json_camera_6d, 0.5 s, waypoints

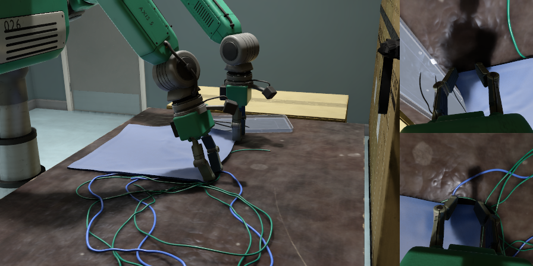R 26 78 941, 34 92 18, -38 31 -87, 36. L 100 1 1172, 2 95 32, -26 31 -91, 36. Base. Camera 396, -2 -95 -32
{"right": {"position": [0.026, 0.078, 0.941], "rotation": [0.862, -0.226, -0.453, -0.378, 0.308, -0.873], "gripper": 0.036}, "left": {"position": [0.100, 0.001, 1.172], "rotation": [0.965, 0.068, -0.254, -0.262, 0.315, -0.912], "gripper": 0.036}, "base": [0.000, 0.000, 0.000]}

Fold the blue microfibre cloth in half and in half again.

{"right": {"position": [0.025, 0.081, 0.943], "rotation": [0.867, -0.222, -0.446, -0.373, 0.304, -0.876], "gripper": 0.000}, "left": {"position": [0.100, 0.005, 1.173], "rotation": [0.965, 0.069, -0.254, -0.262, 0.315, -0.912], "gripper": 0.000}, "base": [0.000, 0.000, 0.000]}
